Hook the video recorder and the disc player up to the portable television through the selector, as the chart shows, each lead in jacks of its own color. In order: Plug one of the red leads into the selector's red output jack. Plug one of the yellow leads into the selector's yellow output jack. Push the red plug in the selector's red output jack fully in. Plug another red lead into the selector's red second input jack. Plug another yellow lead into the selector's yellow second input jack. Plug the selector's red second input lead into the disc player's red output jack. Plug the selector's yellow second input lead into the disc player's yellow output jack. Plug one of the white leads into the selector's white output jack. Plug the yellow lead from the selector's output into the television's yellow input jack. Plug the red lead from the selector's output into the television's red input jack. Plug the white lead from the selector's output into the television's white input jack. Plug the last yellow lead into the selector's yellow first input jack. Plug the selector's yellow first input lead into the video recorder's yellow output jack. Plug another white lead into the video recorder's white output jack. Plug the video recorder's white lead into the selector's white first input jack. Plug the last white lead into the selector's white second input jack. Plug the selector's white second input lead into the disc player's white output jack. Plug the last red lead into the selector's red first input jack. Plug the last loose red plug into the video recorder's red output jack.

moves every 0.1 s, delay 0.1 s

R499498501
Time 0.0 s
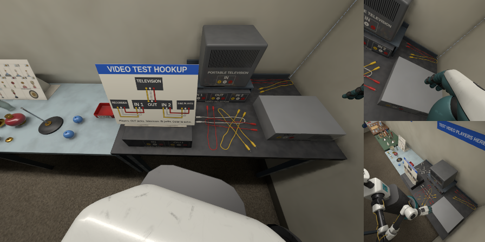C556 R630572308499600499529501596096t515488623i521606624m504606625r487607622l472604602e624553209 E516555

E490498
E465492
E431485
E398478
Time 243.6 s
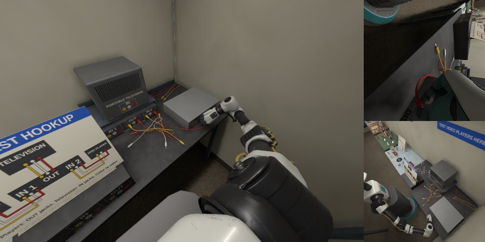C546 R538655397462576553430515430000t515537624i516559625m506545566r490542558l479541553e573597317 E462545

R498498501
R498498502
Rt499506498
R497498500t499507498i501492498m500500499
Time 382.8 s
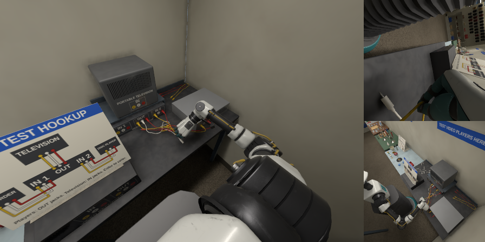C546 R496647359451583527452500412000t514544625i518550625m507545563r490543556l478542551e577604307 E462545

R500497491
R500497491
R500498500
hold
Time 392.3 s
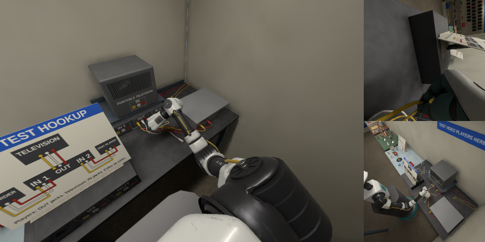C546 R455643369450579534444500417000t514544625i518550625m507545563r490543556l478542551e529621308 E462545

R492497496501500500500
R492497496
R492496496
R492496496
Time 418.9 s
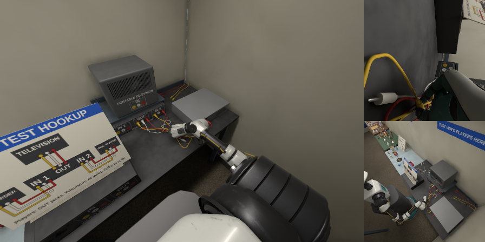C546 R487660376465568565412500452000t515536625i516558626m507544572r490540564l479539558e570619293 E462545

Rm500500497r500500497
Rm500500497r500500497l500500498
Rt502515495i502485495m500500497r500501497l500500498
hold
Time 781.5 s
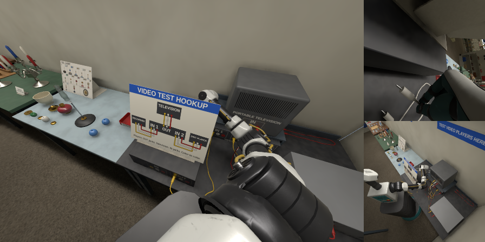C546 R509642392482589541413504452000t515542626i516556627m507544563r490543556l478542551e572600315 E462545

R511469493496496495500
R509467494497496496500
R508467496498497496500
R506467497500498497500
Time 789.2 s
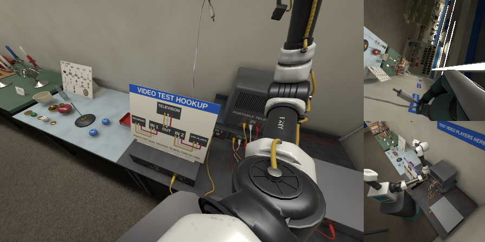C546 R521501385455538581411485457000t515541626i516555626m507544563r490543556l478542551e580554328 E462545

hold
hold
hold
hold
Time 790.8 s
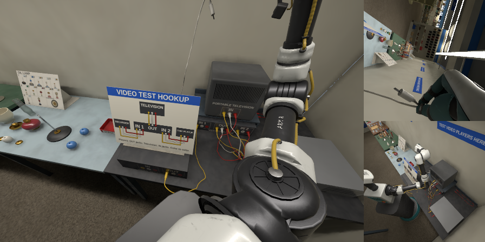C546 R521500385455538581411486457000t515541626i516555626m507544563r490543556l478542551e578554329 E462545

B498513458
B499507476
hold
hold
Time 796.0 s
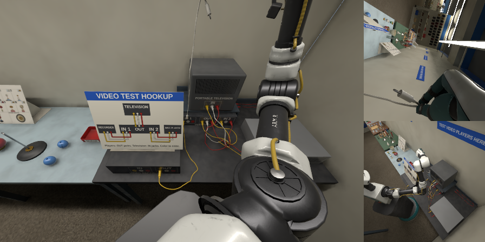C546 R517501386452538579412485454000t515541626i516555626m507544563r490543556l478542551e573555332 E462545

R483498503500497500500 B501503482
R481499504500496500500 B500504481
R480498503501496500500 B500505479
R479498502500496500500 B500505478
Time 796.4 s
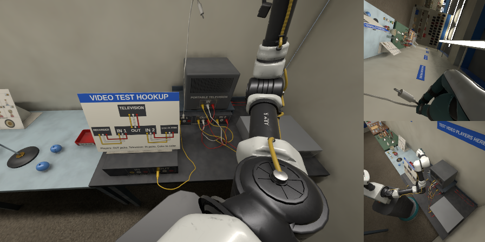C546 R511501388449538577415485450000t515541626i516555626m507544563r490543556l478542551e565556336 E462545

R478497502500495500500 B501505477
R477498502500495499500 B501505476
R476498503500495500500 B501505475
R476498502500495500500 B501505475
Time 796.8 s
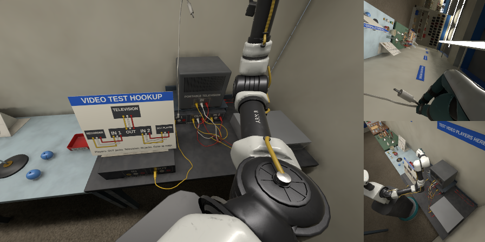C546 R502500390444538573418485445000t515541626i516555626m507544563r490543556l478542551e554555340 E462545

R477498501501495500500 B501505475
R477498500501495500500 B501505475
R476498500500495500500 B500506475
R476498500500495500500 B500506475
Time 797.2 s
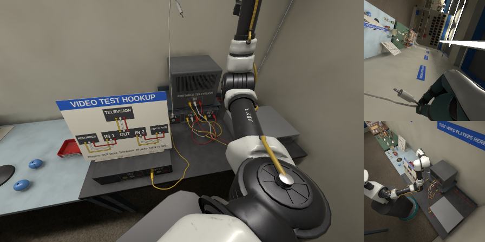C546 R493501391439538569422486439000t515541626i516555626m507544563r490543556l478542551e545554342 E462545

R477498499500496500500 B501505476
R478498498501496500500 B501505476
R479499499500496500500 B501505477
R480498498500495500500 B500504478
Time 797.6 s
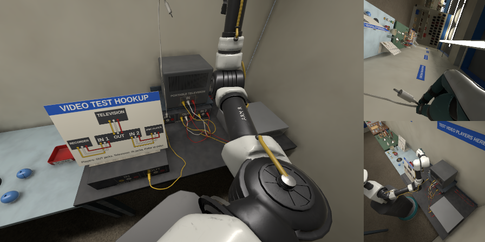C546 R484500391434538565426486434000t515541626i516555626m507544563r490543556l478542551e536553343 E462545

R482497497500496500500 B501504480
R483498497500496500500 B500504482
R484498497500497500500 B500504483
R485498497500497500500 B500503485
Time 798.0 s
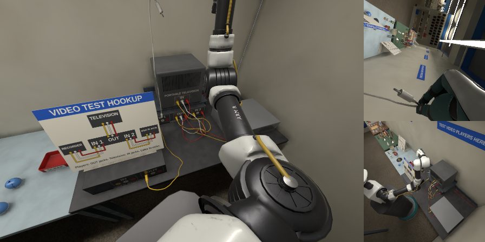C546 R476501391431538561430485430000t515541626i516555626m507544563r490543556l478542551e530551343 E462545

R489498497501498500500 B501503487
R490499498501498500500 B501502489
R492498498500498500500 B500502491
R494498498 B500501494
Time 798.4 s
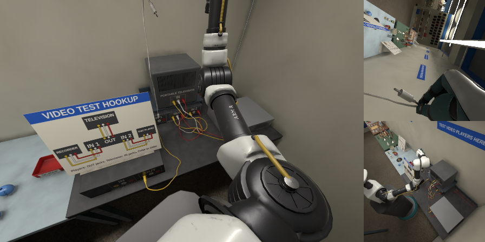C546 R471501391429538559433486427000t515541626i516555626m507544563r490543556l478542551e526551343 E462545

R497497497500499500500 B500501496
hold
R499498498
hold
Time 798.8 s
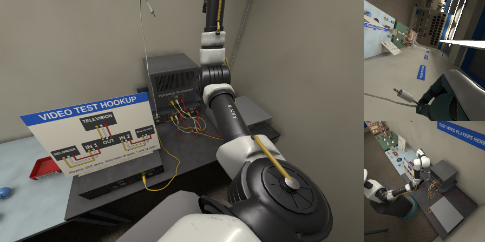C546 R469500390428538557434486426000t515541626i516555626m507544563r490543556l478542551e525550342 E462545

hold
hold
hold
R500500498501503499500
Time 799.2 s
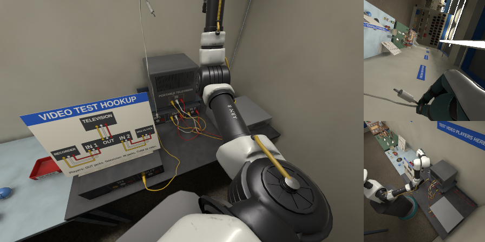C546 R469501390428538557434486426000t515541626i516555626m507544563r490543556l478542551e524550342 E462545

R500503498501505497500
R500506498501508496500
R500508498502511495500
R500509498502513495500
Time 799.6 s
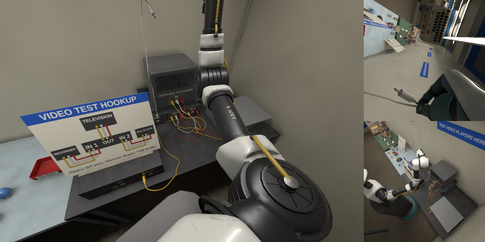C546 R470502391433540562429488430000t515541626i516555626m507544563r490543556l478542551e524552342 E462545

R501509497502514495500
R502510497501515495500
R502511497501515496500t501514496i503485495
R502513496501515498500t501515495i503483494
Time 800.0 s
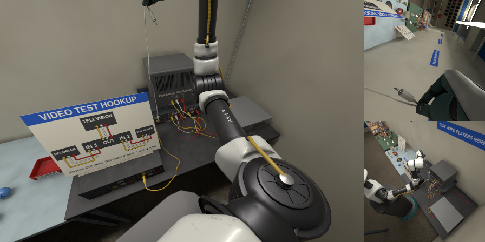C546 R471507391448542574417495445000t515541626i516555626m507544563r490543556l478542551e521557342 E462545

R503514496501515499500t500514496i502485495
R503514495500515500500
R503515495499516501500t501515495i503483494
R502515493499515502500t501517494i503481493
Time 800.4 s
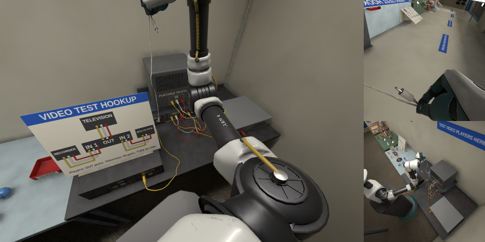C546 R473513391466543584407497463000t515542626i516555626m507544563r490543556l478542551e517565341 E462545

R502515492499515503500t501518493i503479492
R503515490499515505500t501520492i503478491
R504515490499515506500t502522492i504476491
R504515489498513507500
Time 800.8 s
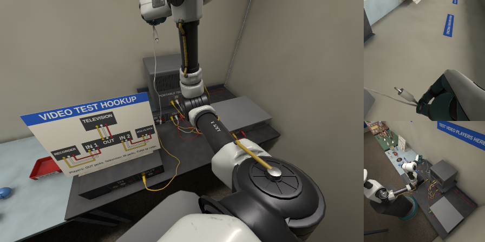C546 R475521388483543589401491486000t516542626i518555627m507544563r490543556l478542551e511577336 E462545

R504515488498513507500m500501499
R504514487497512508500
R504514486497512509500
R505513485497512510500
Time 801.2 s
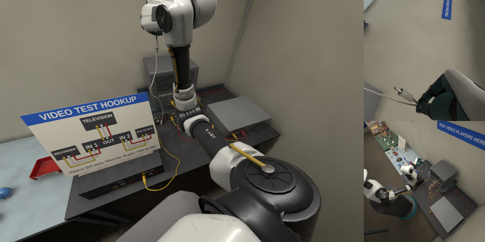C546 R477526385493544590402481502000t516542626i517555627m506545562r490543556l478542551e507584333 E462545

R505513485497511510500
R506513486496511510500
R507513487496511510500
R508514488495511510500t501519493i503478491
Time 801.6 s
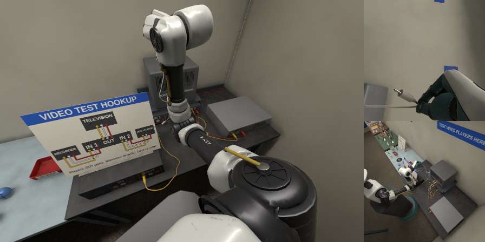C546 R480533379501548587408466520000t516542626i517555627m506545562r490543556l478542551e500593325 E462545

R507515488495510509500t500513495i501483494
R507517489494510509500t500511496i502485495
R508517490494511509500t501512496i503484495m500500501
R509516491494511509500t501512496i503485495
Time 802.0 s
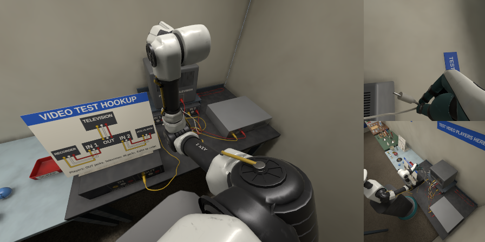C546 R483540376505554584416458533000t515542625i516555627m506545562r490543556l478542551e497598320 E462545

R509516491494511509500t501513496i503484495
R510514491494511508500t501513496i502486495
R510514491494512508500t500513496
R510512492495511507500m500499500
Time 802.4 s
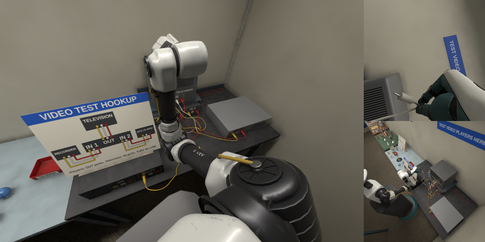C546 R487547373510562578428451549000t516541626i517555627m506545563r490543556l478542551e494603314 E462545

R509510493496509506500t500513496i501483494
R507507494497507504500t500512496i501484495
R505505495497505503500i503484495
R502502496498503501500
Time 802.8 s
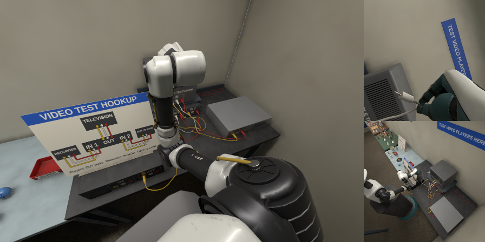C546 R491552370514568572439448560000t515542625i516556627m507545563r490543556l478542551e492606310 E462545

Rt501512496
hold
hold
hold
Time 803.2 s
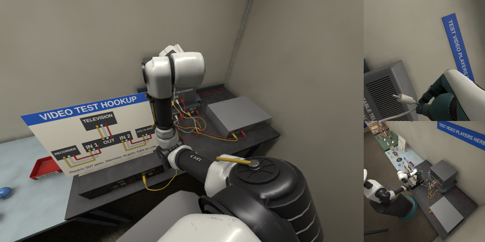C546 R492553370515569571441449563000t515541626i516555627m506545563r490543556l478542551e491606309 E462545

hold
R500498498
hold
hold
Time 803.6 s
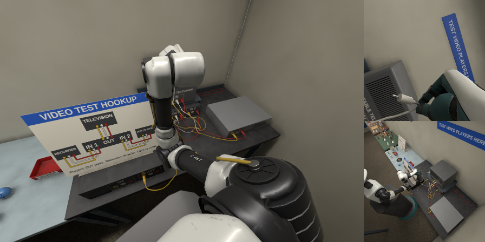C546 R492553370515569571441449563000t515541626i516555627m506545563r490543556l478542551e491606309 E462545

R500498498
hold
R501499498500501501500
R503503497499504502500
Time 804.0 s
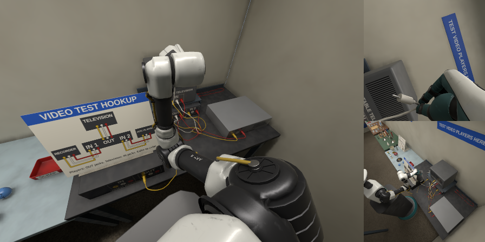C546 R492553370515569571441449563000t515541626i516555627m506545563r490543556l478542551e491606309 E462545

R507507495498507503500
R510510494497509504500
R513512493496512504500
R516514492495514505500
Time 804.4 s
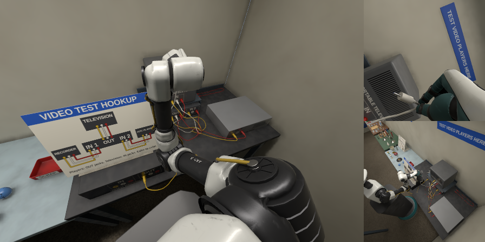C546 R495556369519572567450449570000t515541626i517555627m506545563r490543556l478542551e491608307 E462545

R517515490495515505500
R517517490495515504500
R518519490496515503500
R519519491496515502500
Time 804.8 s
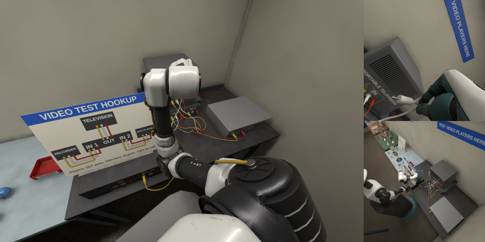C546 R502564365526578557469451582000t515541626i517555627m506545563r490543556l478542551e491611303 E462545

R519519492497515501500
R519520492497514500500
R519520492497514499500
R519519493498513498500
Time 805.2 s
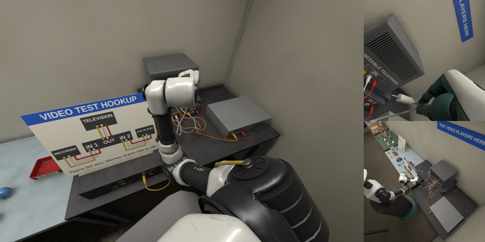C546 R511573362535581547486454588000t515541626i517555627m506545563r490543556l478542551e496617298 E462545

R519519493498512497500
R520520493498512496500
R520520492498511495500
R520521492499510494500
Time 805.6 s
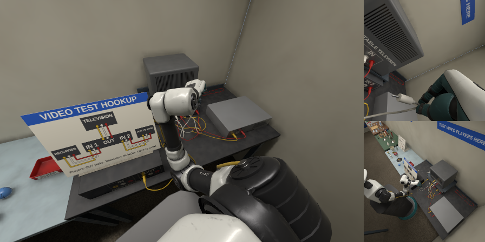C546 R519581359546580538500457590000t515541626i517555626m506545563r490543556l478542551e505624294 E462545

R519521492499510494500
R519520493499509494500
R518520493499508494500
R518520493499508493500
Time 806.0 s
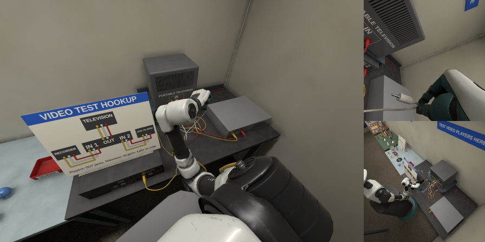C546 R528590357557577530508458590000t515541626i517555626m506545563r490543556l478542551e516630288 E462545

R517520492499507494500
R515517492499506495500
R512514493499504496500
R509510495499503496500
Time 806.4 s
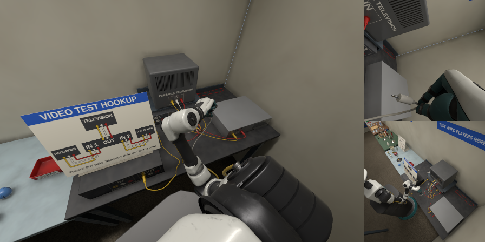C546 R535598354565572524513458590000t515541626i517555626m506545563r490543556l478542551e528633282 E462545

R506506497
R502502498500501499500
hold
hold
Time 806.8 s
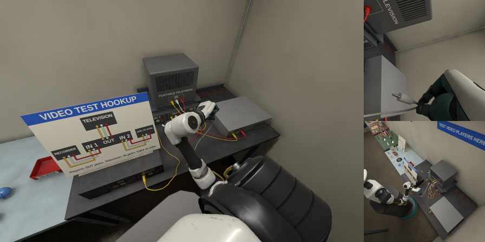C546 R537600353567570522514458590000t515541626i517555626m506545563r490543556l478542551e534634280 E462545

hold
hold
hold
hold
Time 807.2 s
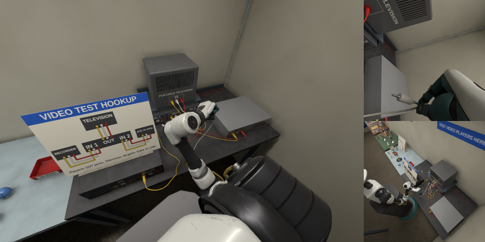C546 R537600353567570522514459590000t515541626i517555626m506545563r490543556l478542551e534634280 E462545

R499499500
hold
hold
hold
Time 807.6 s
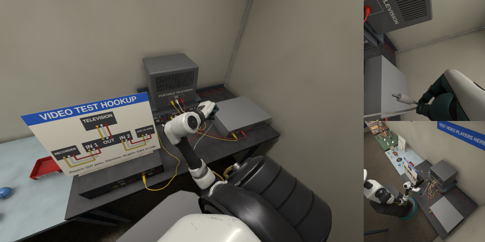C546 R537600353567570522514459590000t515541626i517555626m506545563r490543556l478542551e534634280 E462545

hold
R501503496500501499500
R504508493
R508514490499502499500
R511516488499503500500
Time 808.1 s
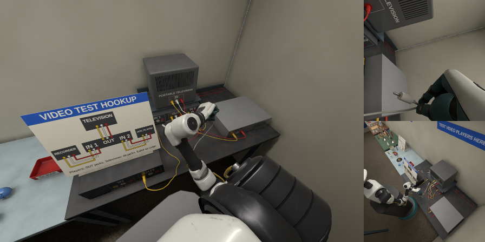C546 R538602352568570521514459590000t515541626i517555626m506545563r490543556l478542551e535634277 E462545

R512519486499504501500
R510520485499504502500
R507520484499504504500
R504520483499504506500
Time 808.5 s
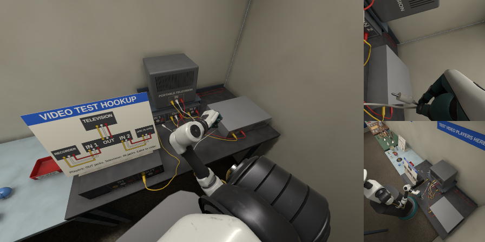C546 R542610347568571517519460590000t515541626i517555626m506545563r490543556l478542551e544635270 E462545

R502521483499503509500
R499522484499503511500
R495522486499503514500
R492521488499504516500
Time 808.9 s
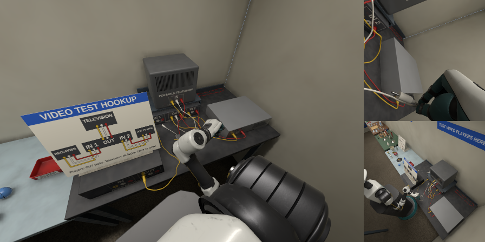C546 R544619341560579513527464589000t515541626i517555626m506545563r490543556l478542551e547635261 E462545

R489521490499503516500
R488520492499503516500
R487520494499502517500
R487518496498502517500
